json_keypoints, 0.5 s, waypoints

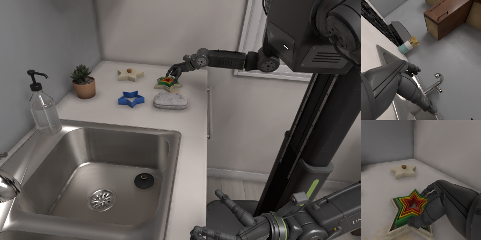R 434 -424 948, 53 29 -80, 49 -87 1, 41, tips 12 3 105, 13 75 106, 5 37 54, -9 35 48, -18 35 44. L 346 409 1072, 84 -51 17, -52 -86 -3, 81, tips 13 10 103, 18 -89 104, 3 -89 105, -11 -90 102, -24 -88 86. Base. Camera 427 674 1472, -4 -82 -58, -100 2 5
{"right": {"points": [370.5, -458.6, 1043.9, 419.2, -397.2, 948.1, 448.9, -450.1, 948.5], "thumb": [12.4, 2.8, 104.5], "index": [12.8, 75.2, 105.6], "middle": [5.2, 36.9, 54.4], "ring": [-8.8, 35.2, 48.4], "little": [-18.4, 34.6, 43.7]}, "left": {"points": [245.1, 471.2, 1051.7, 319.8, 366.4, 1070.8, 371.8, 452.4, 1074.2], "thumb": [12.6, 10.3, 103.3], "index": [17.8, -89.0, 104.3], "middle": [3.3, -89.5, 105.3], "ring": [-10.6, -90.1, 102.1], "little": [-23.7, -87.9, 85.7]}, "base": [0.0, 0.0, 0.000]}

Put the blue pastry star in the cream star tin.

{"right": {"points": [373.8, -455.6, 1063.5, 422.0, -393.5, 967.6, 452.6, -447.9, 968.1], "thumb": [12.5, 2.2, 104.4], "index": [12.8, 77.1, 105.5], "middle": [5.2, 37.0, 61.9], "ring": [-8.4, 34.2, 53.8], "little": [-18.2, 33.6, 48.1]}, "left": {"points": [245.2, 471.0, 1051.7, 320.0, 366.2, 1070.8, 372.0, 452.2, 1074.2]}, "base": [-0.1, -0.1, 0.000]}
